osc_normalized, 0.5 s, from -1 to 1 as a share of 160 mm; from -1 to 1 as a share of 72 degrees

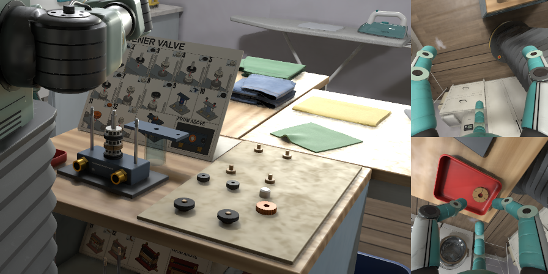R 490 72 963, 0 0 -100, -92 38 0, 48, tips 0 -32 147, 28 16 147, -28 16 147. L 360 276 1176, 0 0 -100, 0 -100 0, 142, tips 0 82 147, 71 -41 147, -71 -41 147. Base. Camera -762 -519 1429, 94 12 -33, 15 -99 7

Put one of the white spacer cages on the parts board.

[0.038, -0.358, 0.361, 0.000, 0.000, 0.000, 0.27, 0.000, -0.013, 0.000, 0.004, 0.006, 0.000, -0.014, 0.007, 0.001, 0.000, 0.000, 0.000, 0.000, 0.000, 0.000, -1.00, 0.000, 0.000, 0.000, 0.000, 0.000, 0.000, 0.000, 0.000, 0.000, 0.000, 0.000, 0.000]
